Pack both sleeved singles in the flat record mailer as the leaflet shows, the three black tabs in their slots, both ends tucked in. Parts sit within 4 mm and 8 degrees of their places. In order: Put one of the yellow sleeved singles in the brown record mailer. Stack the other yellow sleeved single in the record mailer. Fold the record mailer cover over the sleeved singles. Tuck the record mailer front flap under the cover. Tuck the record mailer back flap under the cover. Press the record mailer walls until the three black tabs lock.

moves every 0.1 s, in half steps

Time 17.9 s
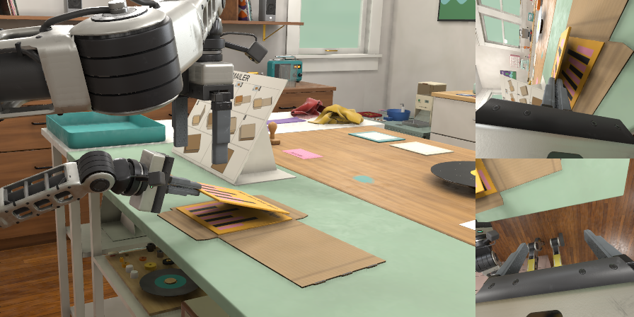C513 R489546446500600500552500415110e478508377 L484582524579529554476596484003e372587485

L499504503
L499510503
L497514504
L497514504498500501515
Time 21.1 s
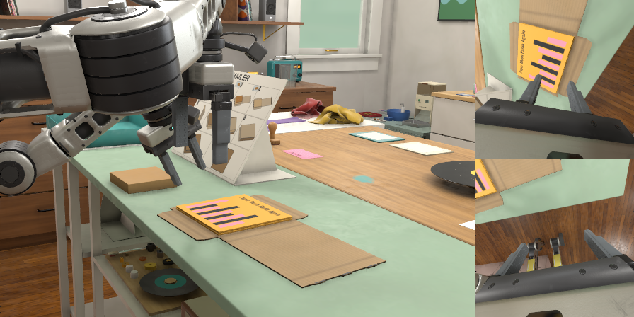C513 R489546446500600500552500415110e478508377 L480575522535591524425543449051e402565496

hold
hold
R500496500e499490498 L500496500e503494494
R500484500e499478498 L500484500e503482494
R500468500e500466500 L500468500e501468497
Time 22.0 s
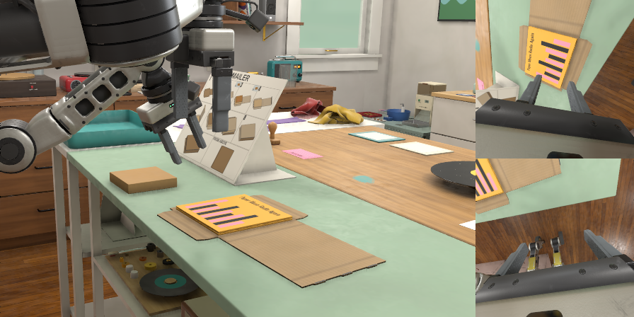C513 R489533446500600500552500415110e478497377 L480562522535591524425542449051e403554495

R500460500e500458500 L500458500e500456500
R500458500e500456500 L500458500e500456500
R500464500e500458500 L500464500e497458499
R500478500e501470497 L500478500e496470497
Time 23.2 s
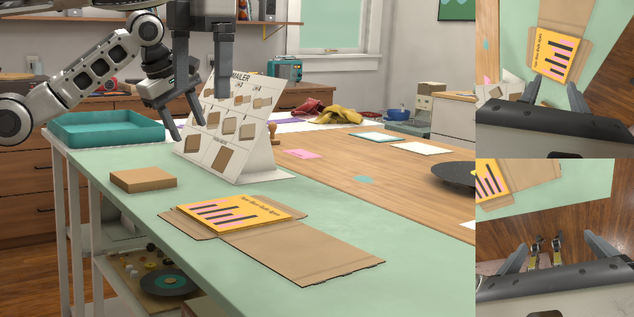C513 R490524448500600500553500415110e481486379 L480552524535590525426543448051e403543496

R503502505 L501504506 B538502549
B547502561
R501500506 B550503566
L498500501 B549503564
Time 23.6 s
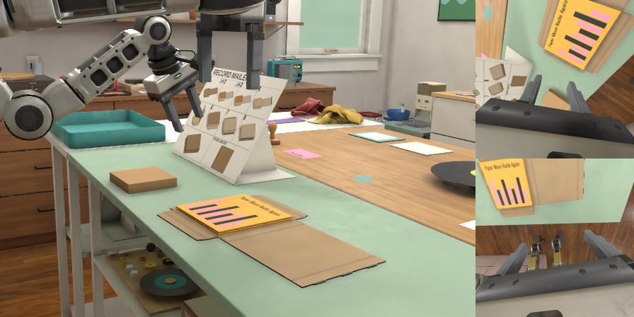C513 R500524480500600500567500425110e501486410 L477553553530591530435543437051e405543512

B544502557
B534501545
R500500496 L501498497 B521501528
R499498494 L500496496 B508501509
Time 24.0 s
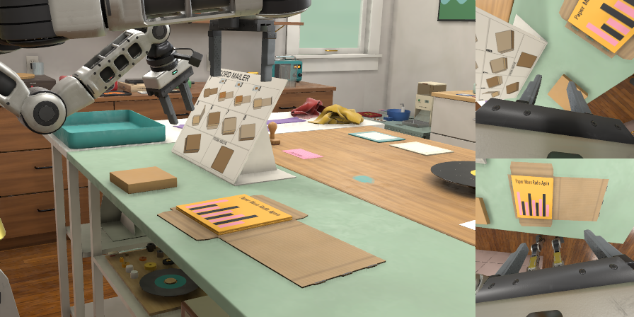C513 R504524508500600500576500435110e515486438 L471553577526591533445542428051e405543526

L502494495 B503500491
R500498496 B506500475
R503500496 L504500498 B513499460
L504504500 B519499448
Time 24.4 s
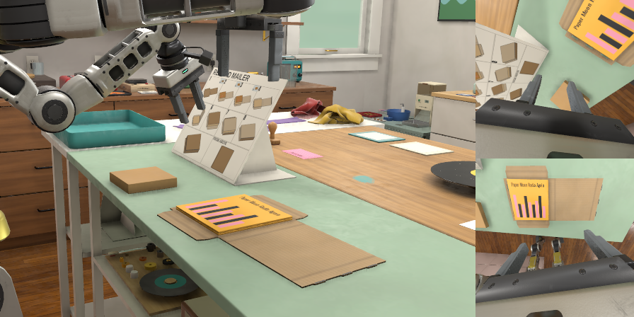C513 R507524503500600500573500432110e516486432 L478552574528590532442543431051e412543527

B522499438
R501500497 B525499430
B526498426
L502500499 B526498426
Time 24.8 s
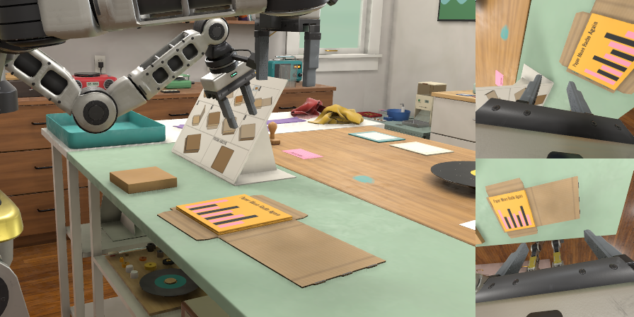C513 R524524484500600500557500418110e517486414 L511553560534591526428543445051e435543528

B524498430
L500498500500502500500 B522499436
B519499445
L498500501500500500500 B515500457
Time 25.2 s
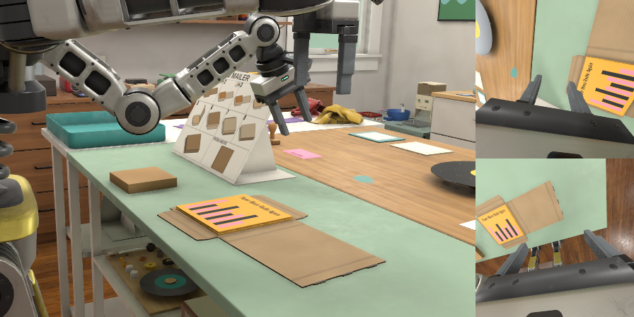C513 R535524467500600500542500409110e515486398 L535553543538591519419542459051e456543525

R501500502 L498500501 B510500472
L496500502 B504500487
R497500504 L497500504
hold
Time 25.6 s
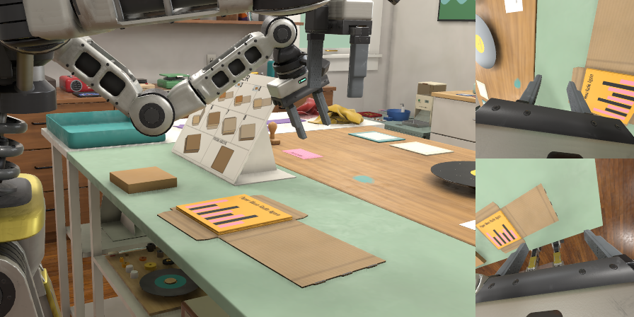C513 R538524459500600500535500406110e514486393 L543553536539591517417542465051e462543524

hold
hold
hold
R500500500500502500500
R501502502500506500500
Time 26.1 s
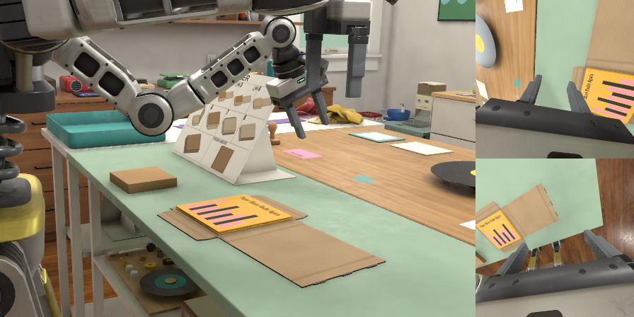C513 R538524460500600500535500406110e514486394 L543553536539591517417542465051e461543524

R501508502500510500500
R502512504500518500500
R503516505501526502500
R503522505501532502500e500500500
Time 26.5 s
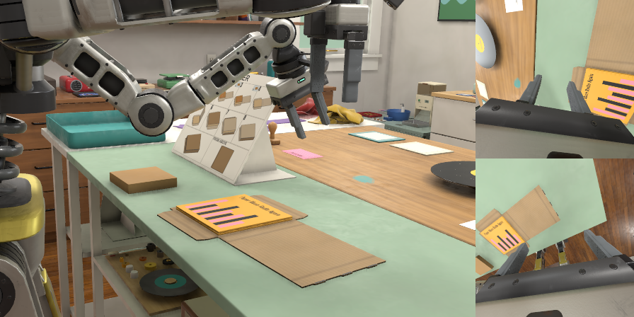C513 R538526460500600500525500403110e514487394 L543553536539591517417542465051e462543524

R505526506501538502500e500500500
R505528506500544500500e501500502
R505532506499550503500e502504504
R505536506499556503500e502504504
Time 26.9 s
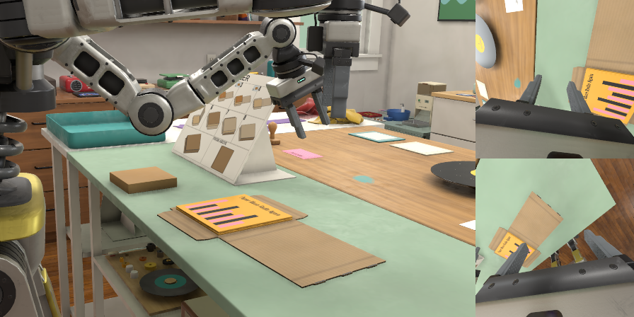C513 R539532462498600501491500400110e514487395 L543553536539591517417542465051e461543524

R506540508499560503500e501500506
R506542508500564500500e501500506
R507542505500568500500e501506502
R506544503498572501500e502506504
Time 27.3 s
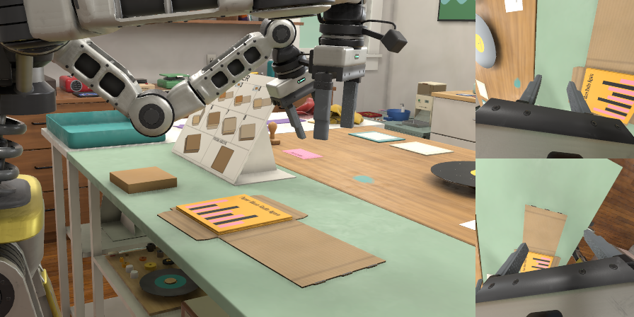C513 R541541463498600501446500416110e515488396 L543553536539591517417542465051e462543524

R505548502498574501500e502506504
R507550501498574501500e501506502
R507548501498576501500e501506502
R506548499498576501500e502502508
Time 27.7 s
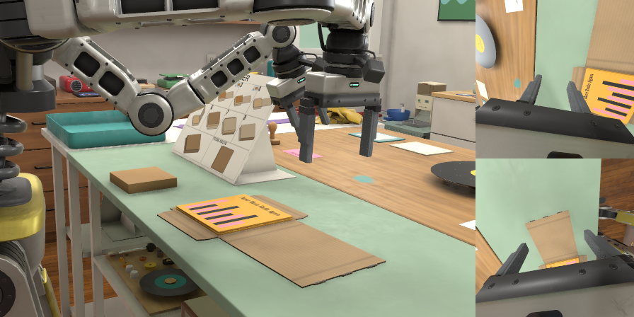C513 R542552463497600501410498456110e515489397 L543553536539591517417542465051e461543524

R507548496498576501500e501500506
R508546494497574499500e500506500
R507544492499572498500e502504504
R504544491499568498500e501504502
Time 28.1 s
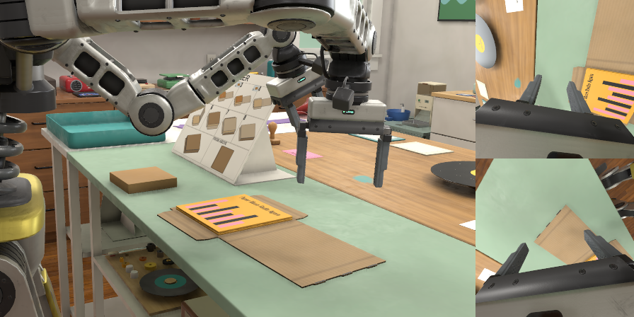C513 R543562462498600501400498509110e516490398 L543553536539591517417542465051e462543524

R505540493499566498500e501506502
R504538491499562498500e502506504
R504536491497558499500e500500504
R503532489497552499500e501500506
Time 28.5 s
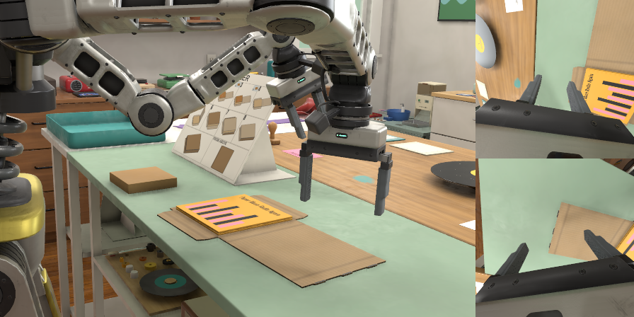C513 R544570460499600500415499553110e516491399 L543553536539591517417542465051e462543524

R504528491499546498500e501504502
R504522491501540497500e501500502
R503520492500534500500
R502516495500528500500
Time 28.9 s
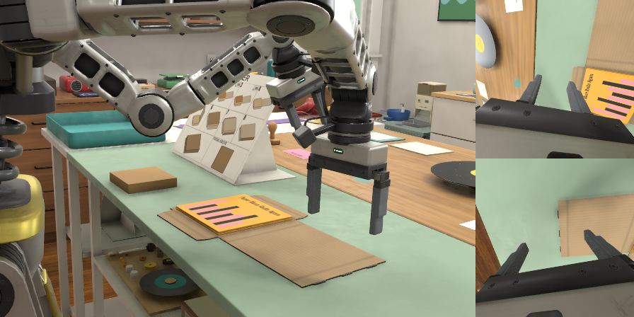C513 R545575458500600500435500576110e516491399 L543553536539591517417542465051e462543524

R502512495500522500500
R502508495499514498500
R501506497
hold
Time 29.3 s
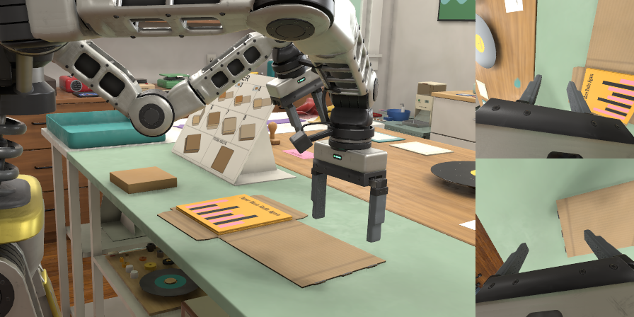C513 R545577458500600500444500583110e516492399 L543553536539591517417542465051e462543524

hold
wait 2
L504498495498500496500
L514494488497502490500e497498511
L524488476496504484500e495500525
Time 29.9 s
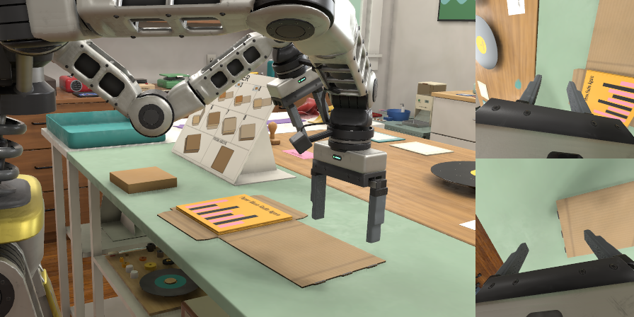C513 R545577458500600500444500583110e516492399 L544552535542590516418545465051e461543524

R500500500 L529486465492506480500e493502535
L530488449485508476500e492504540
L526494433479512477500e487502549
L516506417472514481500e486502555
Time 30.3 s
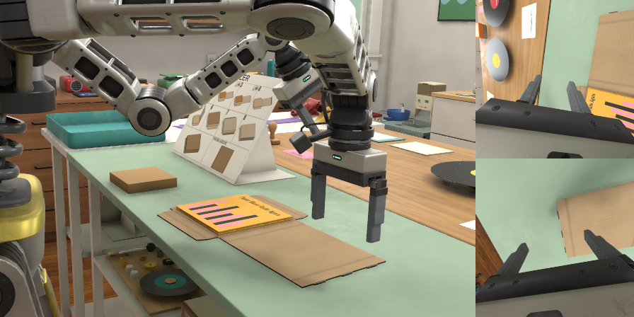C513 R545577458500600500444500583110e516491399 L550550526554584507423553465051e460543533

L501520407466514486500e481500559
L481534402460512496500e478500561
L461548403454512508500e475498560
L444558410452508516500e474496559
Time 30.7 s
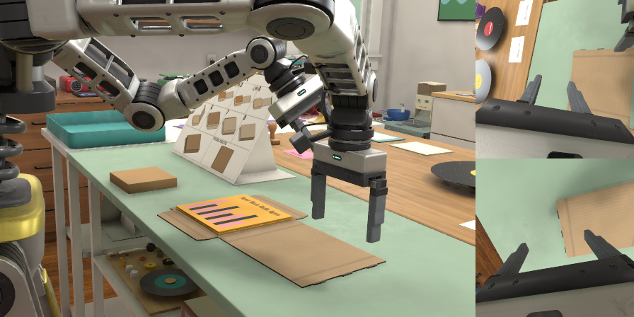C513 R545577458500600500444500583110e516492399 L547557504558578478422546457051e456543545

L433564422454504524500e472494555
L427562437458500528500e474494550
L429556454464496530500e477494543
L438546467470496529500e482494534
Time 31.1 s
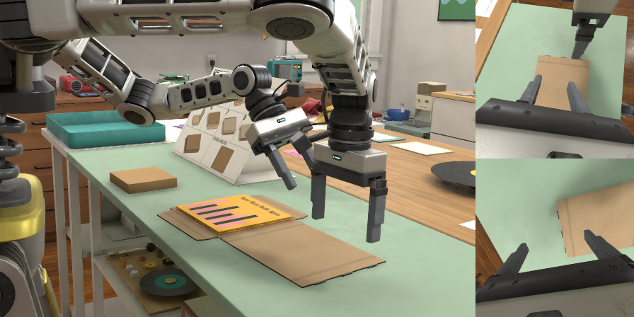C513 R545577458500600500444500583110e516492399 L533570490544577455417516447051e450542555

L452534477479496524500e487494523
L470520486486496516500e491496514
L486508494
hold
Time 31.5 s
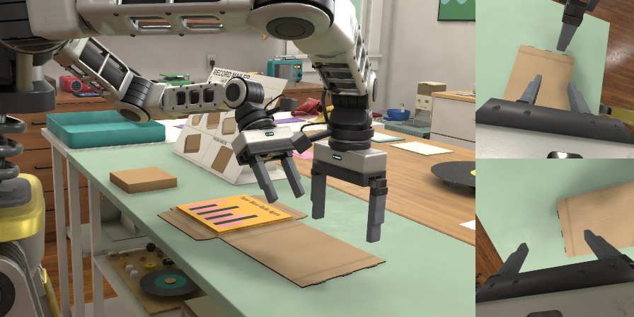C513 R545577458500600500444500583110e516491399 L526575487536577447417500444051e448542559

L500500500
hold
R500500500500500500486 L502500499500500500505
R500504500 L502504499
R501510502500500500460 L500510500500500500505
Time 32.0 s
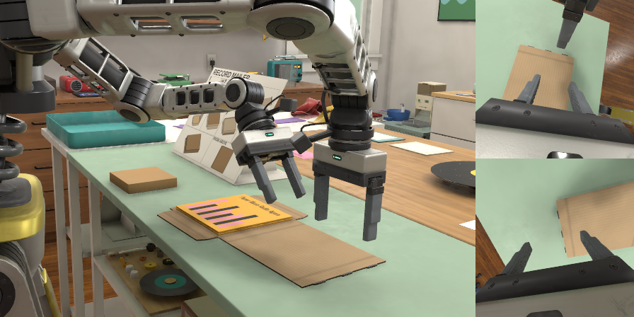C513 R545578458500600500444500583096e516492400 L526575487536577447417500444056e448542558

R501520502501500502461 L499518498
R501526502501500502460 L499526498500500500508
R500532500500500500460 L499534498
R499536498500500500472 L499540503500500500503
